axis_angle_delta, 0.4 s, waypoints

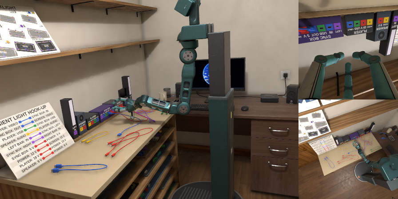R 604 111 964, 96 29 -1, -23 76 60, 26, tips 0 -21 153, 19 11 153, -18 11 152. Base. Camera -419 1508 1426, 45 -86 -25, -89 -45 -9

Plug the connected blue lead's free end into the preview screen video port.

position: -2.3 2.0 1.1; rotation: 0.98 0.14 -0.11 37.2; gripper: 2.6; thumb: 0.0 0.0 0.0; index: 0.0 0.0 0.0; middle: 0.0 0.0 0.0
base: 0.0 0.0 0.0
